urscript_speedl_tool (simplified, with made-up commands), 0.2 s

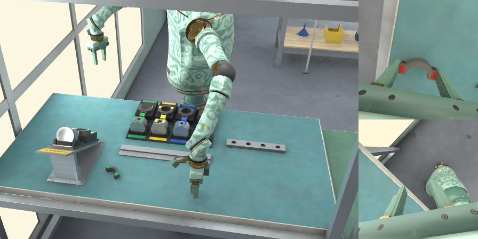R -415 991 1983, 0 100 0, 60 0 80, 50. L 73 1100 1137, -1 100 0, 9 0 100, 71. Base. Camera 1152, 0 57 82, 100 -1 0

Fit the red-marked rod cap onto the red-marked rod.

right: speedl(in_tool([0.000, 0.000, 0.000, 0.00, 0.00, 0.00]), a=5)
right: rq_move(138)
left: speedl(in_tool([0.000, 0.000, 0.000, 0.00, 0.00, 0.00]), a=5)
left: rq_move(127)
set_base([0.008, -0.050, 0.25])
